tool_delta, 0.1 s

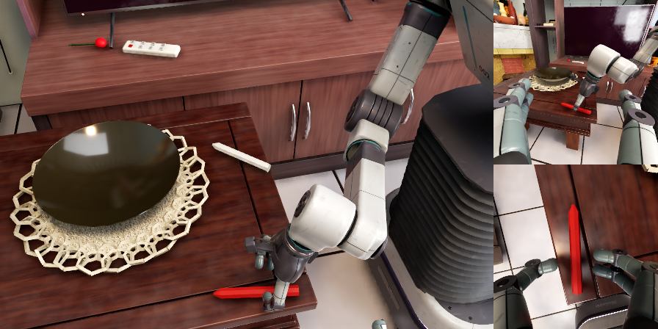R 35 766 427, -35 94 4, -5 -5 100, 46, tips 0 -32 130, 12 31 131, -12 31 131. L 107 569 218, -40 7 91, 92 1 40, 126, tips 0 75 145, 12 -74 147, -12 -74 147. Camera 815, 0 72 69, 100 0 0

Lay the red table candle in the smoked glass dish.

R500500519500500500496t500501500i500498499m500498500 L499500500
